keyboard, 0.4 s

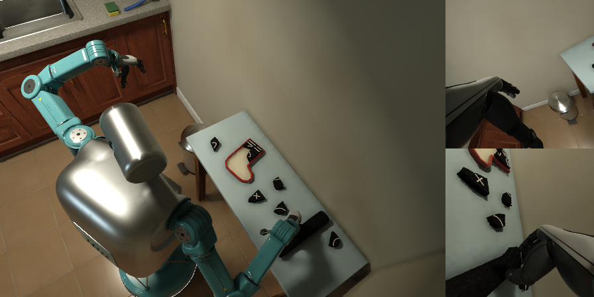R 370 1166 330, 37 91 -17, 41 0 91, 28, tips 15 17 124, 15 76 125, 6 45 64. L -329 925 897, 0 100 0, -58 0 -82, 96, tips 15 12 123, 21 -106 124, 4 -106 125. Base. Camera 2055, 5 86 52, 100 -6 0

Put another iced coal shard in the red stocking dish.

R> a54 w100 e3 x15
